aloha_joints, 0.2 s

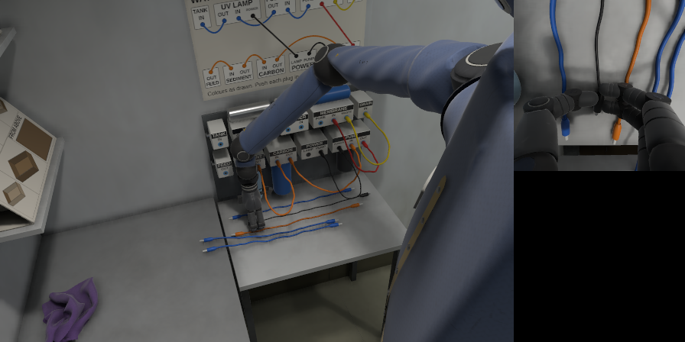R joints 71 46 -120 65 -45 7 -15, 745 -553 720, -4 4 -100, -63 78 5, 2, tips 0 -13 156, 15 9 159, -15 14 159. Torso joints 932. Base. Camera 152 473 1883, 38 -70 -61, -91 -41 -9
[1.234, 0.806, -2.100, 1.131, -0.786, 0.129, -0.255, 0.02, 0.000, -0.013, 0.156, 0.015, 0.009, 0.159, -0.015, 0.014, 0.159, 0.932, 0.000, 0.000, 0.000]

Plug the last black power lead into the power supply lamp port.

[1.245, 0.812, -2.098, 1.149, -0.797, 0.119, -0.250, 0.00, 0.000, -0.002, 0.150, 0.015, -0.002, 0.153, -0.015, 0.002, 0.153, 0.932, 0.000, 0.000, 0.000]
